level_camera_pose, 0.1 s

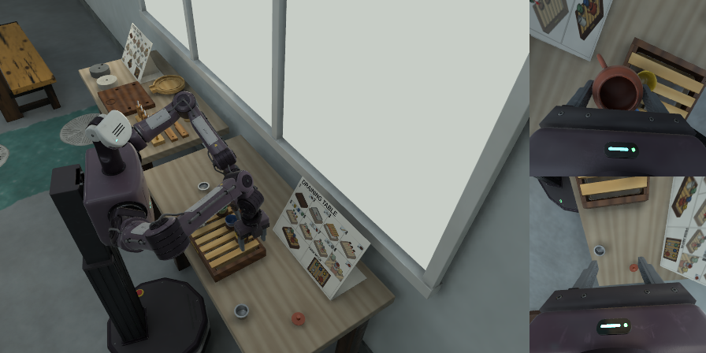R -50 1126 857, 0 100 0, 86 0 52, 73. L -79 1292 1132, 27 94 -21, -64 1 -77, 85. Base. Camera 1440, -1 69 73, 100 1 0
R487781464500600500586500552073 L480823533527594479436501423085 B500500500

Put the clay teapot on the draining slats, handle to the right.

L470823523520594472417500445076
